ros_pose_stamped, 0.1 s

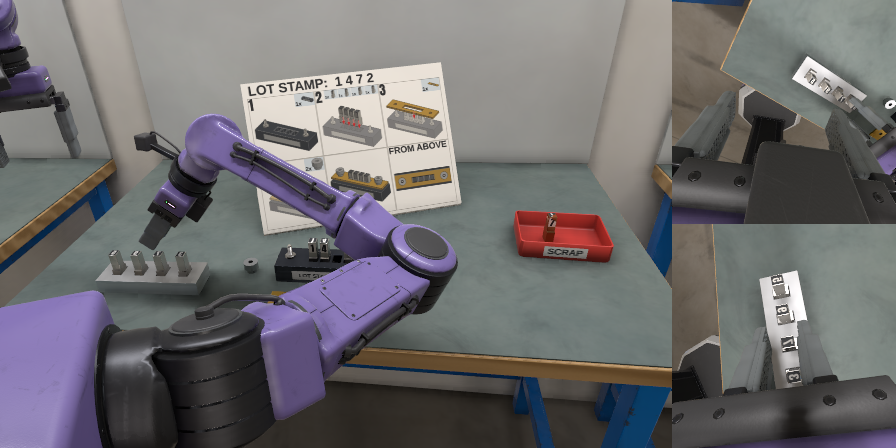R 501 -149 104, 24 59 -77, 93 -38 0, 28. L 557 -6 249, 0 0 -100, 0 -100 0, 94. Camera -242 -290 519, 84 -19 -52, -25 -97 -5
right_pose: {position: {x: 0.5009, y: -0.1491, z: 0.1042}, orientation: {x: -0.781, y: -0.524, z: -0.280, w: 0.190}}
right_gripper: {position: 0.0281}
left_pose: {position: {x: 0.5571, y: -0.0059, z: 0.2487}, orientation: {x: -1.000, y: 0.001, z: 0.000, w: 0.000}}
left_gripper: {position: 0.0940}

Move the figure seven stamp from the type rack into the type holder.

right_pose: {position: {x: 0.5028, y: -0.1433, z: 0.0969}, orientation: {x: -0.773, y: -0.534, z: -0.282, w: 0.194}}
left_pose: {position: {x: 0.5565, y: -0.0062, z: 0.2490}, orientation: {x: -1.000, y: 0.001, z: 0.000, w: 0.000}}
